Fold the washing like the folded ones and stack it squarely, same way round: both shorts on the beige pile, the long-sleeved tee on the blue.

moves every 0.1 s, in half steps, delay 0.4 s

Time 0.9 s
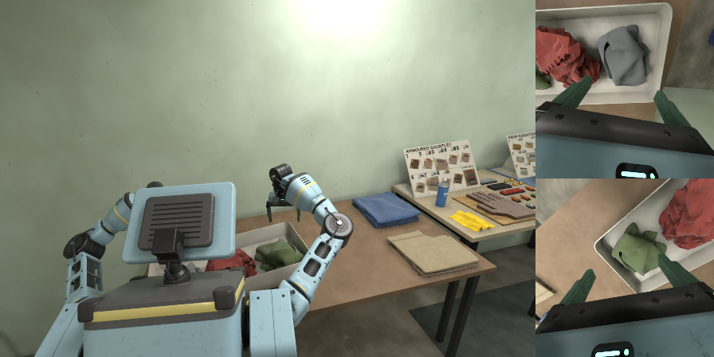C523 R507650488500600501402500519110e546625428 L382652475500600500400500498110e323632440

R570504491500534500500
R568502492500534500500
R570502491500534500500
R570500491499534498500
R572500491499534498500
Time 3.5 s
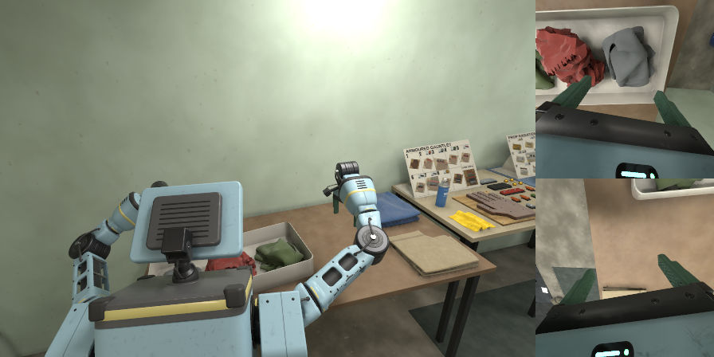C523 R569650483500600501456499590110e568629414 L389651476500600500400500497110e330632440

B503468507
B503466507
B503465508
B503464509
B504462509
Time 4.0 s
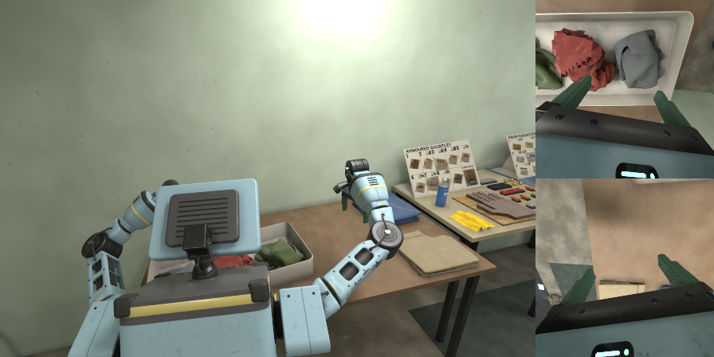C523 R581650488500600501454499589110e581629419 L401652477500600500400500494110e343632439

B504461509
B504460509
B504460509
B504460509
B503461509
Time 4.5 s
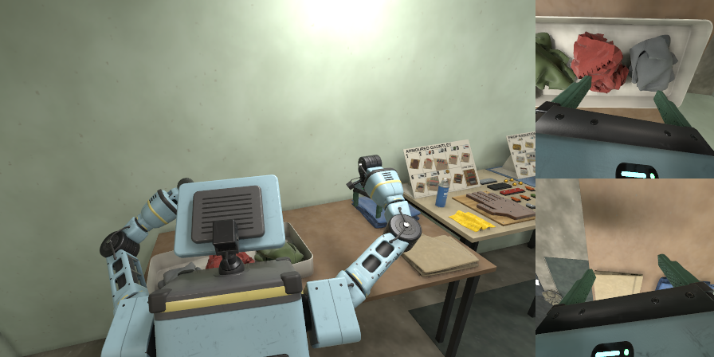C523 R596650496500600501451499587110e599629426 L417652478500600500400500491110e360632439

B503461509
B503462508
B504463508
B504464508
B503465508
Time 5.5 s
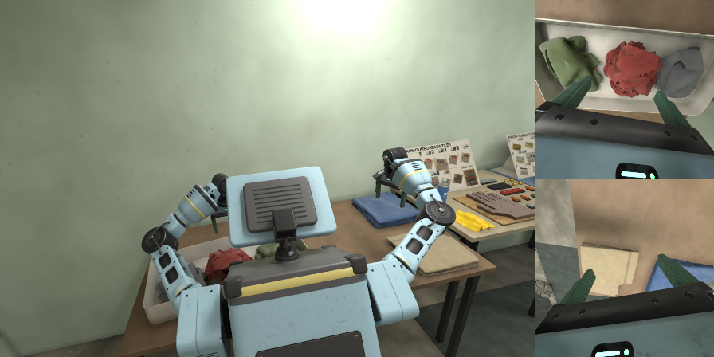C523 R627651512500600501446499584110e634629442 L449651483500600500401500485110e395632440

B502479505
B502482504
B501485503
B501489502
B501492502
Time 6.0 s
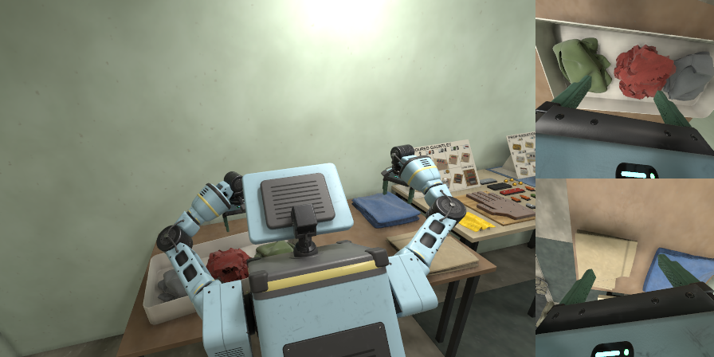C523 R637651517500600501444499583110e646629448 L460651485500600500402500483110e406631441

B500495501
hold
hold
hold
hold
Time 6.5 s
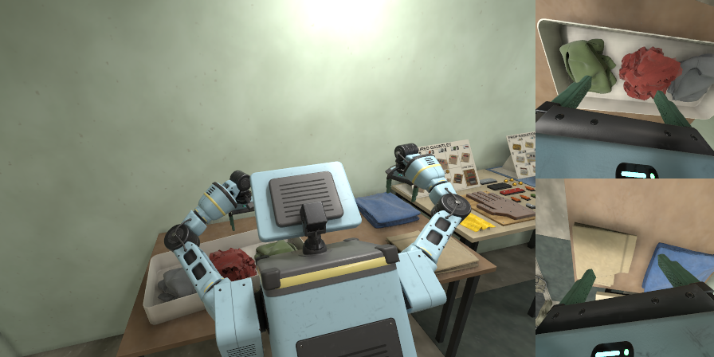C523 R641651520500600501443499582110e650629451 L464652486500600500402500482110e411631441

hold
hold
hold
L500504500500502500492
L506528504500512500500e497498497
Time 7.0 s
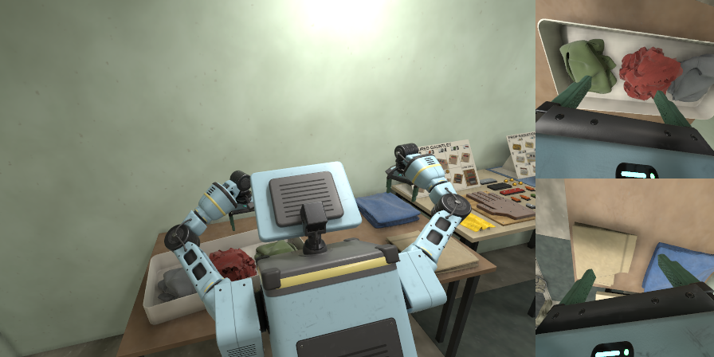C523 R641651520500600501443499582110e650629451 L464652486500600500402500482110e411631441

L515554509500524500487e493496492
L518564512500530500500e496496495
L519566514500532500492e503498501
L519566514500532500500
L519566514500532500491e504524511
L520566513500532500500
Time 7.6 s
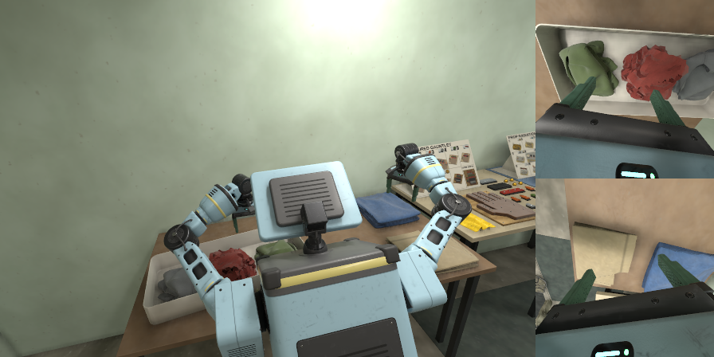C523 R642651520500600501443499582110e651629451 L466659487500600500400500494094e411631441

L518566512500530500492
L518570512500530500500
L519566514502530499492
L518568512502532499500
L518564512500530500500e511528511
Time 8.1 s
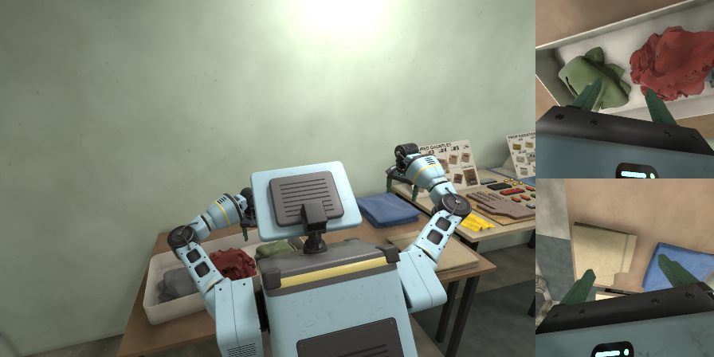C523 R641650520500600501443499582110e651629451 L471677490499600500403499523070e413637444

L512540508500518500500
hold
hold
hold
hold
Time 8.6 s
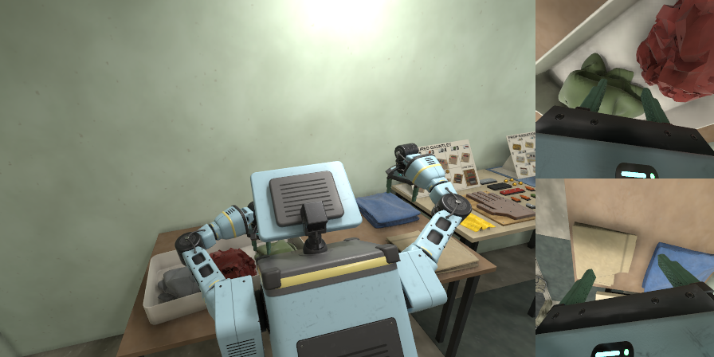C523 R641650520500600501443499582110e651628451 L476694494499600500413499549061e416645447

hold
L504526499500498500495
L507552497500498500490
L507564497500496500500
L506562498499496498496
L506562498500496500500
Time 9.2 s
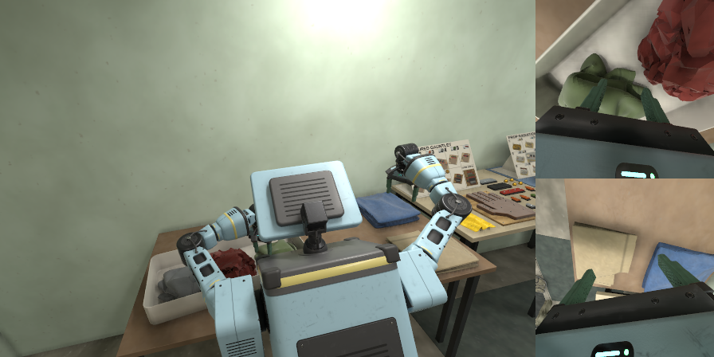C523 R642651520500600501443499582110e651628451 L476695494500600501413499549060e415646447

L506558498e503522503
L504546500500498500500
L501534502
L499526503
L500526500
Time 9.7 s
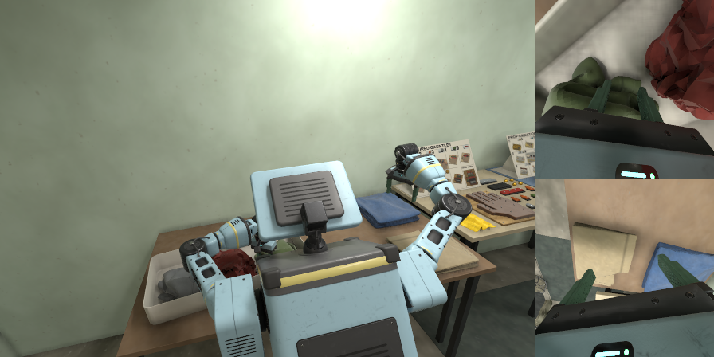C523 R641651520500600501443499582110e651629451 L478712493499600500411500546047e416654448

L500516500
hold
hold
L501508502
L504510505
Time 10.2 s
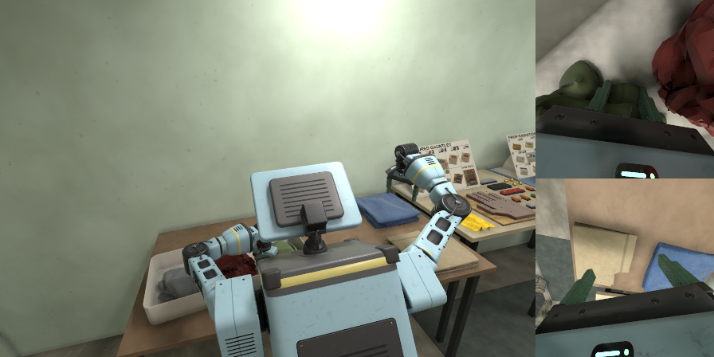C523 R641650520500600501443499582110e650629451 L478720493500600500411500546047e417658448

hold
L501510502
hold
hold
hold
L498510501500500500494
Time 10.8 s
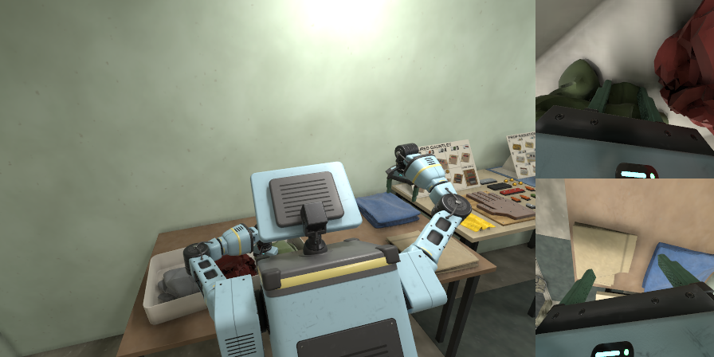C523 R642651520500600501443499582110e650629451 L479720494500600500411500546047e417658448

hold
hold
hold
L497510499498500501493
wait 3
L497510499499500503494
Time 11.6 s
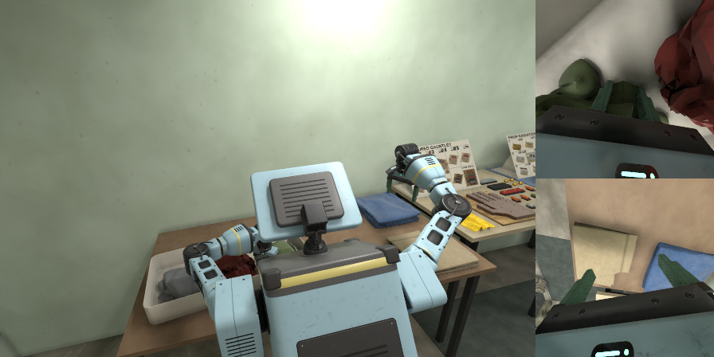C523 R642651520500600501443499582110e650629451 L479720494500600501411500546036e417658448

hold
hold
hold
L497510499500500500493
hold
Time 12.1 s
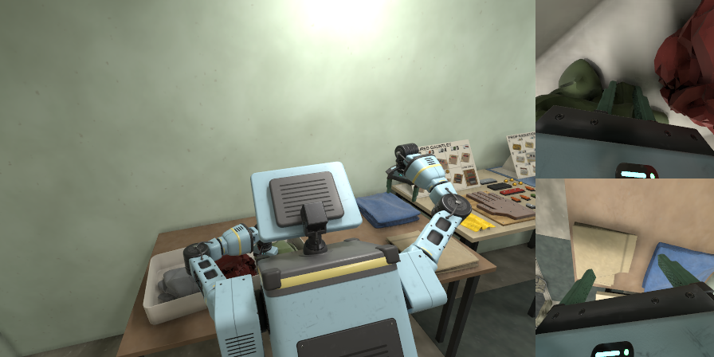C523 R642651520500600501443499582110e650629451 L479720494500600501411500546030e417658448

hold
hold
L497510499498500501493
hold
hold
hold
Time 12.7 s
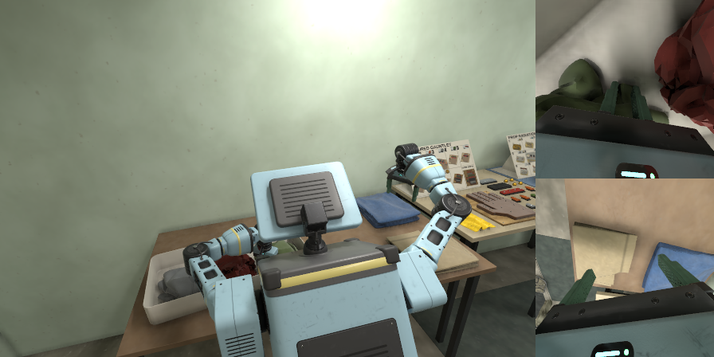C523 R642651520500600501443499582110e650629451 L479720494500600501411500546024e417658448

L499510498498500501493
hold
hold
hold
L499512498498500501493
hold
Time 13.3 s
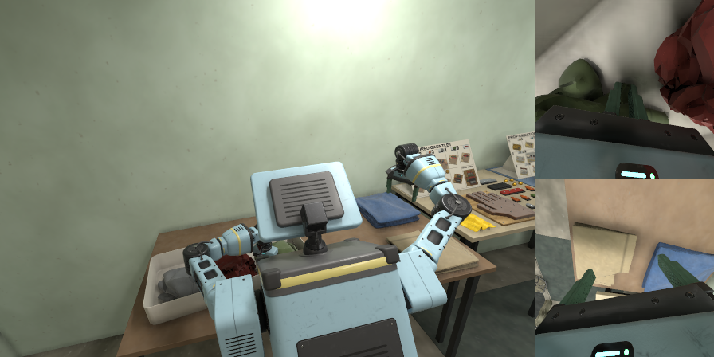C523 R642651520500600501443499582110e650629451 L479720494500600501411499546015e417658448

hold
hold
L499512498497500499495
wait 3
L497490497
L497470497
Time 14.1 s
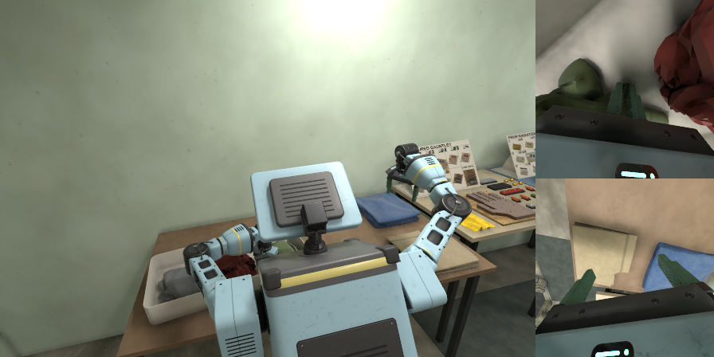C523 R642651520500600501443499582110e650629451 L479720494500600501411499546010e417658448

L498454501
L500448500
L500448500e501468502
L499448503
L499448503
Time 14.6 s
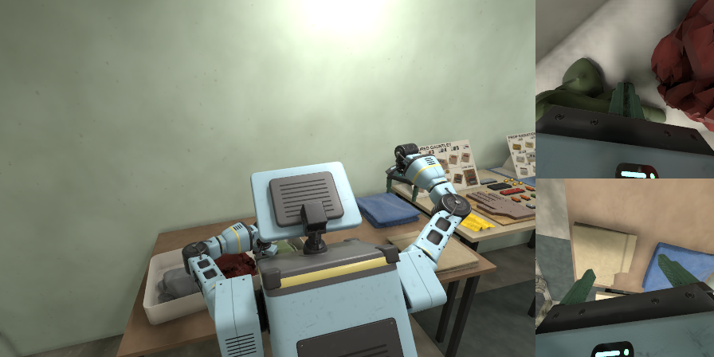C523 R642651520500600501443499582110e650629451 L479714494500600501411500546007e417655448

L499446503
L501440504504504499500
L508434503509508494500
L510430504510510494500
L508430503510510494500e492466490
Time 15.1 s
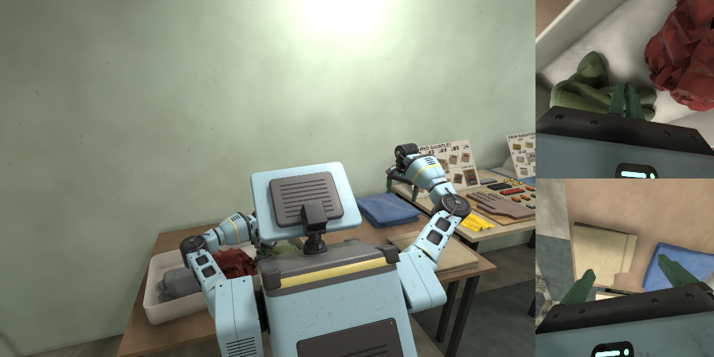C523 R642651520500600501443499582110e650629451 L478700495500600500411500546007e417648448

L509430505511510491500
L509428505511510491500
L509428505510512494500
L509430505510512494500
L508432503511510491500e496472491
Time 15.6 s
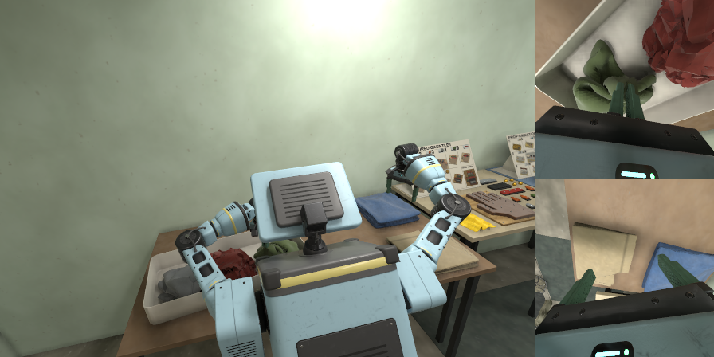C523 R642651520500600501443499582110e650629451 L480682496507599509416501554007e415640446

L508432503511510491500
L507430501512510493500
L508430503511510491500
L510428503513510488500
L513428501512512487500e499478492
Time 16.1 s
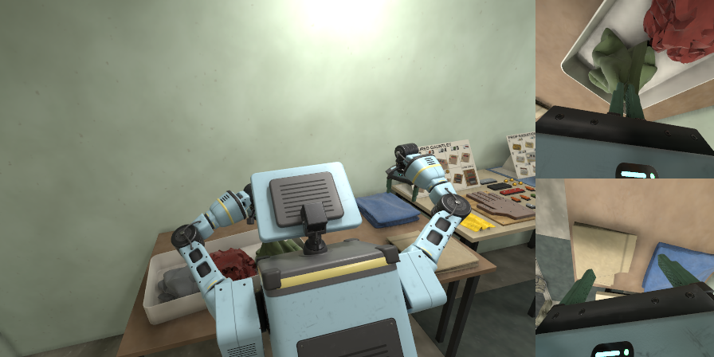C523 R641650520500600501443499582110e650629451 L483663497515597518422500562007e414633444

L517426500513512484500
L517424500514512481500
L516426498512512482500
L514424498513510484500
L516424498513510484500e501478493
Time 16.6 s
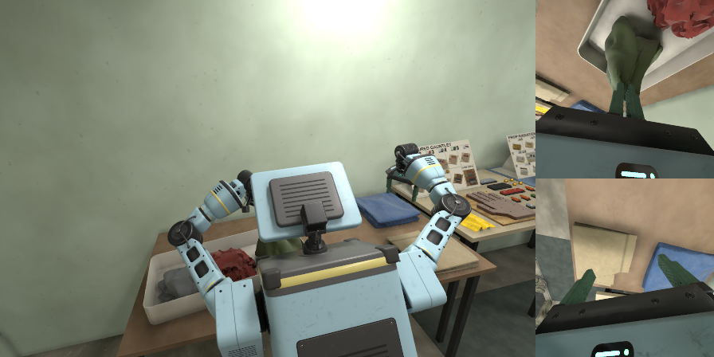C523 R641650520500600501443499582110e650629451 L486644497528592527428501570007e414628442

L516422498512512482500
L516422496514512481500
L516424496515512483500
L514422497513512484500
L513422499512512482500
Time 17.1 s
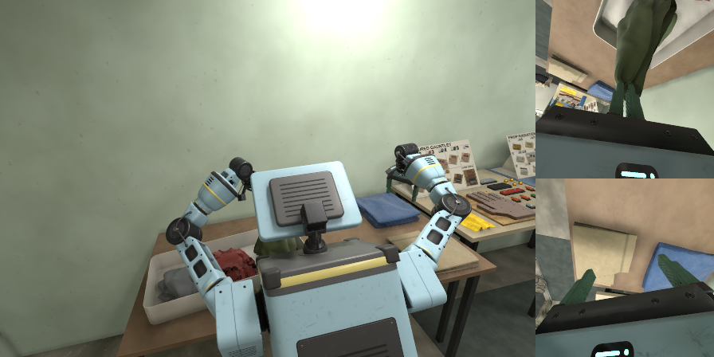C523 R642650520500600501443499582110e651628451 L490624496545583533437503577007e415623441

L513422501512510482500e512480497
L514422498514510481500
L516422496515512483500
L514424497515512483500
L516424498512512482500
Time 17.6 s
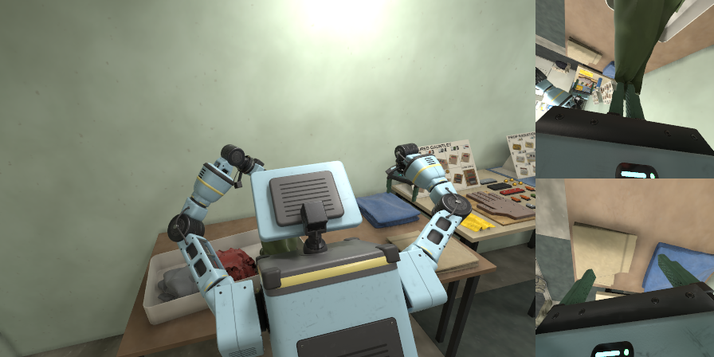C523 R642651520500600501443499582110e651629451 L493603496561571536446503584007e418619441

L516430498512510482500
L510454498
L504482499503502497500
Le496498495
hold
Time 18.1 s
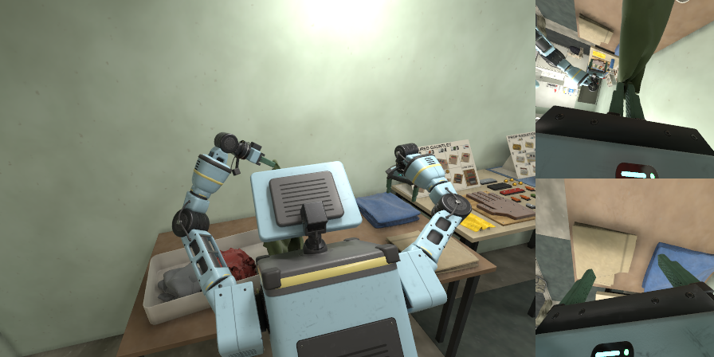C523 R642651520500600501443499582110e651629451 L497583495574556537455501589006e423614442

L497500499
hold
hold
R498500501
R494502502501500502500
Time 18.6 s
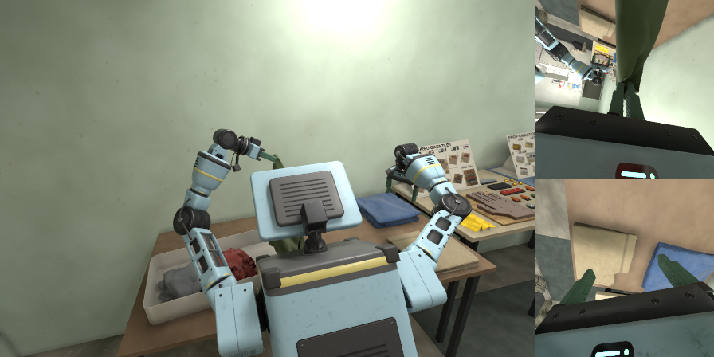C523 R641651520500600501443499582110e651629451 L498581495575554537456500590006e424612442

R486502503502498506500
R481504506503498507500
R474506506503498512500
R467508509503496514500
R461508509504496516500
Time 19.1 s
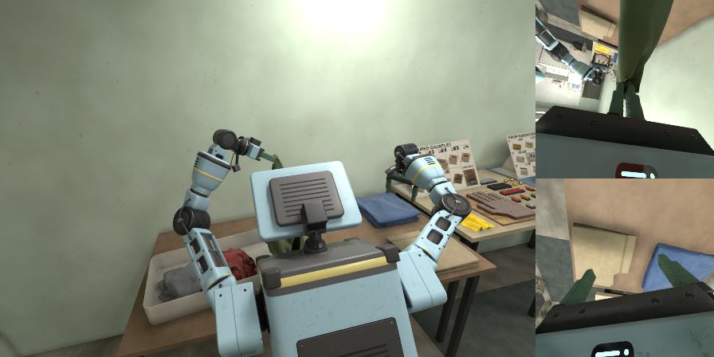C523 R640651520498600501443498582110e651629451 L498581495575554537456500590006e424613441

R454506510504496520500e500502500
R447506508503496523500
R440504507503496525500
R434502507503498529500e502504499
R431500506502500532500
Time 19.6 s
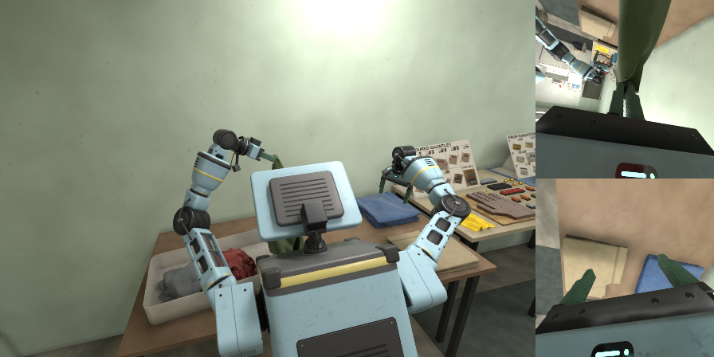C523 R631653523485599504441488580110e651630451 L498581495575554537456500590006e424613442

R423494503501500534500
R420492500500500537500e502508499
R418486499497500540500
R414478496494502543500e502506499
R413472492493504546500
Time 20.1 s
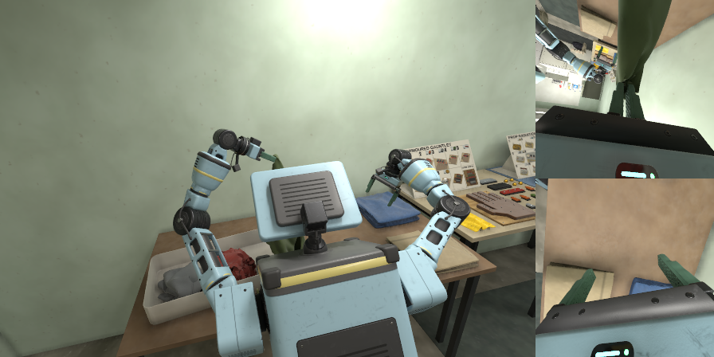C523 R613653524459591506446471579110e651632452 L498581495575554537456500590006e424613441

R415466491489506548500
R416460491483506550500e501510502
R421452491480508551500
R427446490476510553500e502508499
R434442492472512552500
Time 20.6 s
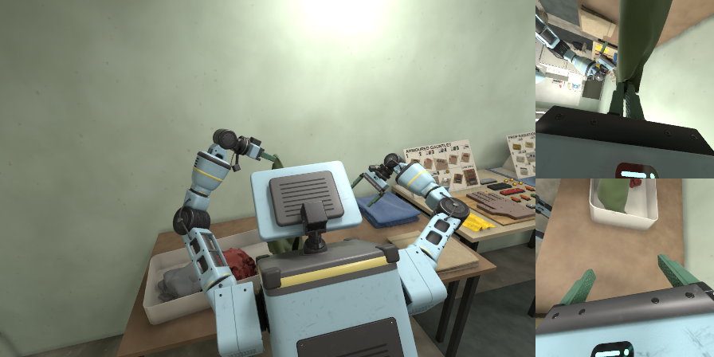C523 R590647523427569503463457582110e651634452 L498581495575554537456500590006e424613442

R442436495465512553500
R451436502461514552500e503510501
R463438509456514552500
R471438514452514552500e504512499
R481446523446514552500
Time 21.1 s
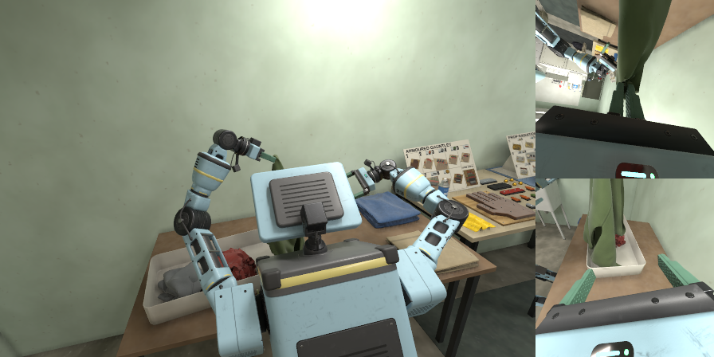C523 R570632521404528500491467594110e651637453 L498581495575554537456500590006e424613442

R489452530442514549500e503510497
R495464536439514546500
R502474542434512546500
R507488549431512543500e502512499
R508506553428510540500
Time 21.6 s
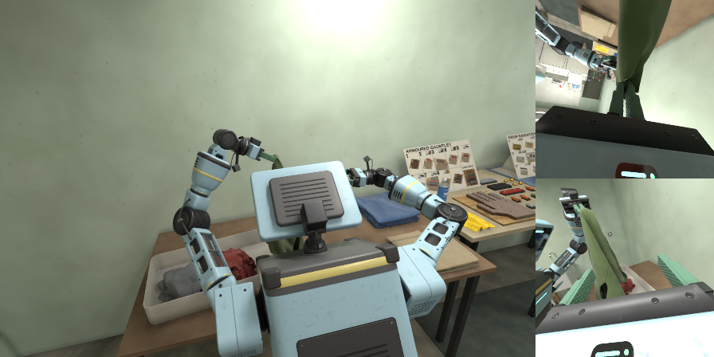C523 R563616526402483511509514599110e652640453 L498581495575554537456500590006e424613442

R510520552425510539500e503510497
R513534553424510535500
R517544553423512533500
R521554552423514529500e507510495
R527558545424516524500
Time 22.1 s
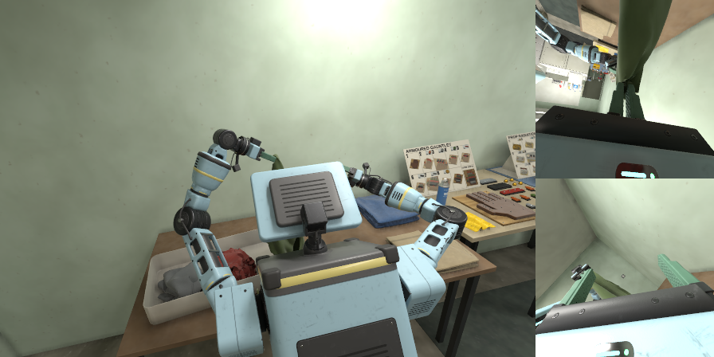C523 R565615539416463540501573568110e653643452 L498581495575554537456500590006e424613442

R529558536428516520500
R529562525431514515500
R527558513434510512500e508496488
R523556497437508510500
R515560483440504507500
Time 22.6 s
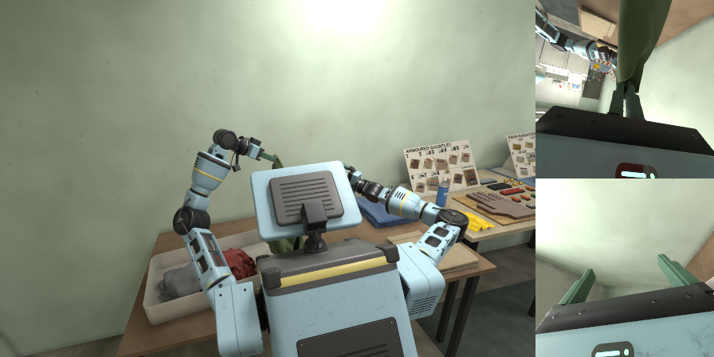C523 R571629552431483570482598506110e654646451 L498581495575554537456500590006e423613442

R508554473442500506500
R503550460442496506500
R500546451446494505500e507506491
R495542444449492503500
R492538438451490502500
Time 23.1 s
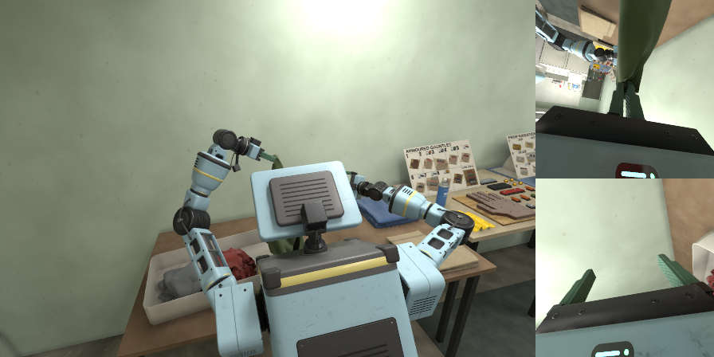C523 R576645550435520573472584452110e656646448 L498581495575554537456500590006e424613442

R494526436456488503500
R494524431458486502500
R494518431460484501500
R495512433464484502500
R495508435468484500500
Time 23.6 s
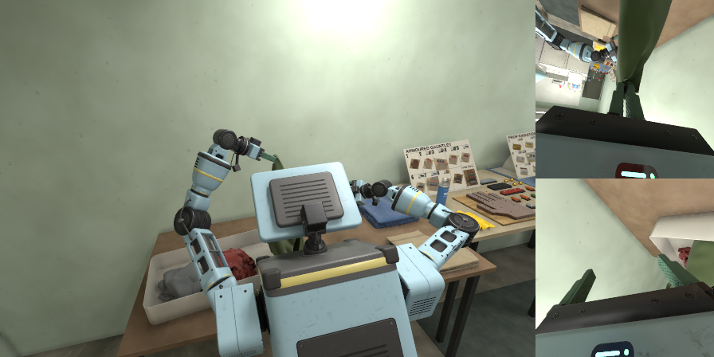C523 R575656535429547552475552418110e658646445 L498581495575554537456500590006e424613442

R498504436470484501500
R500500442474486500500
R500500446476486499500
R500498452480486499500
R501498459483488500500
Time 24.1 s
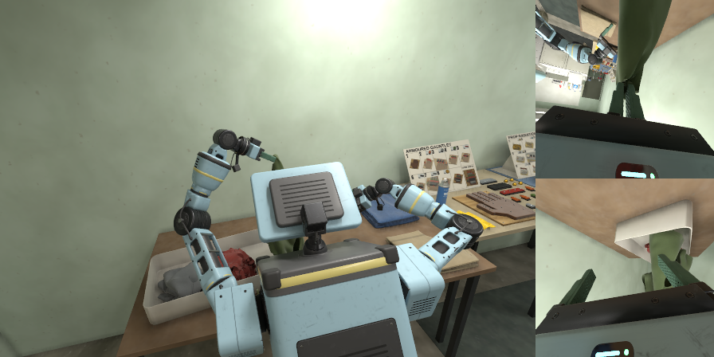C523 R573659517423559524487522403110e659647443 L498581495575554537456500590006e424613442

R501496465487490501500
R501496471489492500500
R502498478491494499500
R502498484494496500500
hold
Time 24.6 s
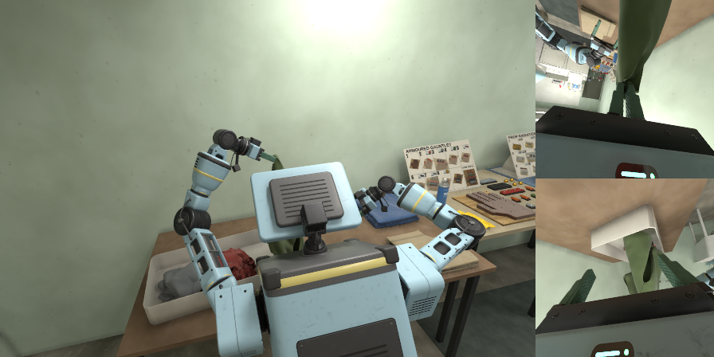C523 R574658504421562505498505400110e660647442 L498581495575554537456500590006e424613442

R500500496498498501500
hold
R500500500
hold
R493500505500498500495
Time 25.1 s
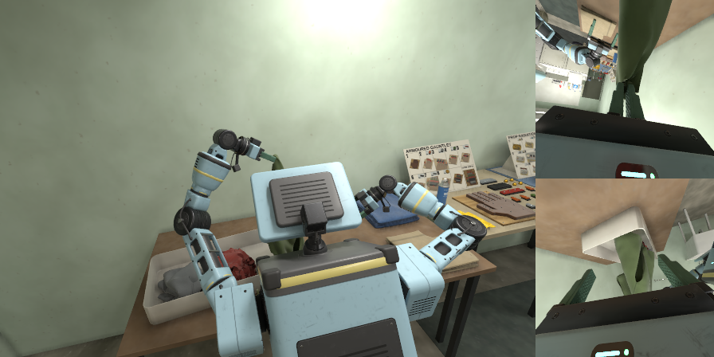C523 R574658500421561499501500400110e660647441 L498581495575554537456500590006e424613442

R462496518499492507500
R430494530497484514495
R417494535496480517500
R419494535496480517495 L498500501501500497500
R422492536497482519500 L500498500
R421492538497482519495
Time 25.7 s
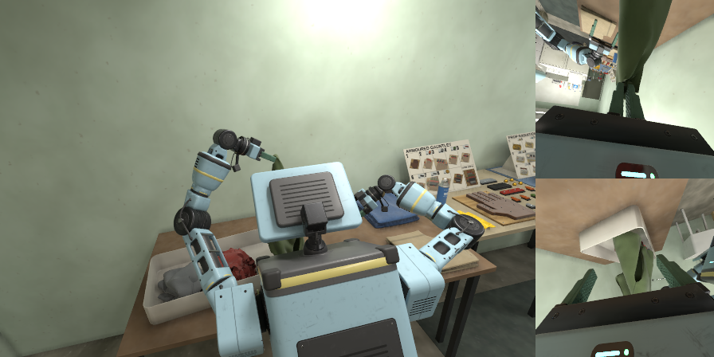C523 R569657503419559495506499400100e656647449 L498581495575554537456500590006e424613442

R421492538496480517500
R420492537496480517495
R420492537497482519500e407528557
R421490538497482519495e392536554
R422494538496482517500e379534549
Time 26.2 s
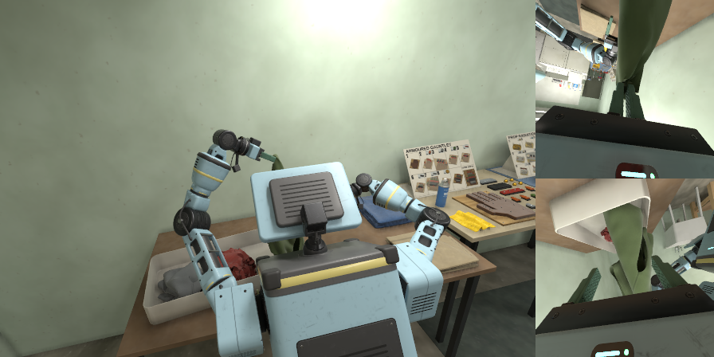C523 R547655513414545477525498403090e637650468 L498581495576554537456500590006e424613442

R429498533495482515500
R455498518497490510500
hold
hold
hold
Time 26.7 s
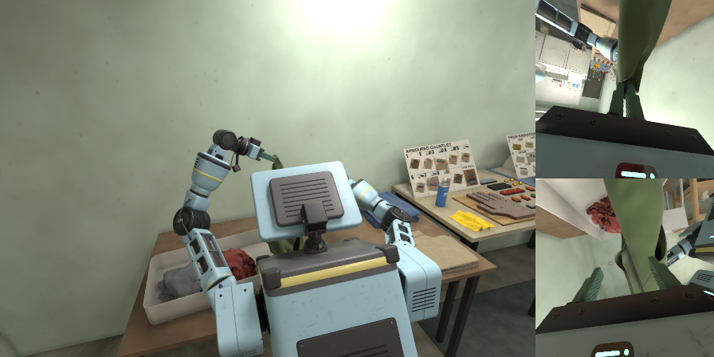C523 R526653523413529459542499409080e608657482 L498581495576554537456500590006e423613441

hold
hold
hold
hold
hold
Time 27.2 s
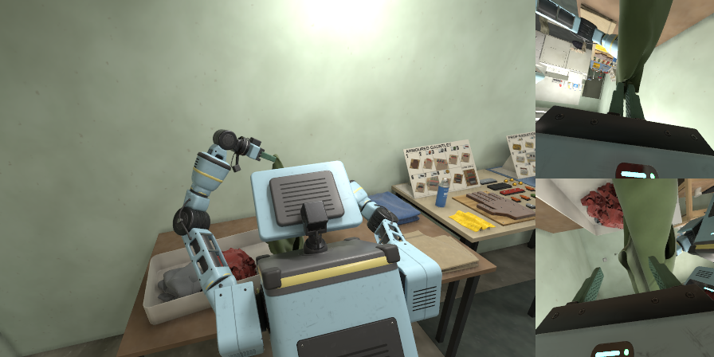C523 R523653524414527457545500411080e606657482 L498581495576554537456500590006e423613442

hold
hold
hold
hold
hold
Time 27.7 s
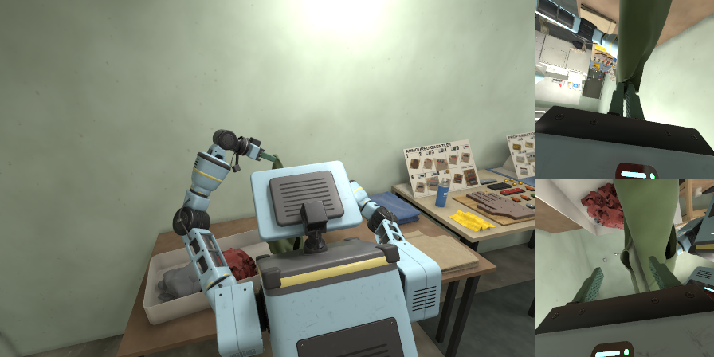C523 R523653524414527457545500411080e606657482 L498581495576554537456500590006e423613442

hold
hold
hold
hold
R480504489500500500496
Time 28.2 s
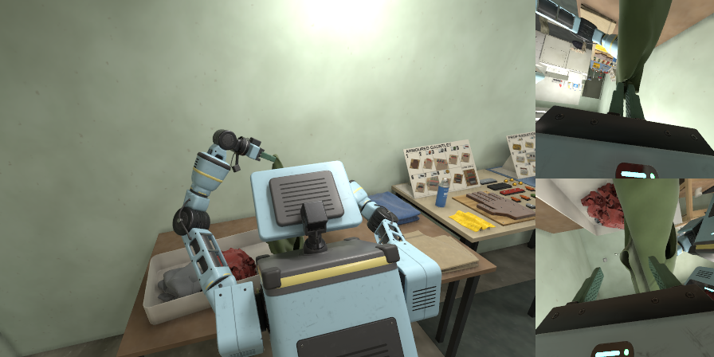C523 R523653524414527457545500411080e606657482 L498581495576554537456500590006e423613442

R459508478500500500493
R450510473
R451510474500500500496
R453510474
R453508474500500500496
R453510474
R455510473
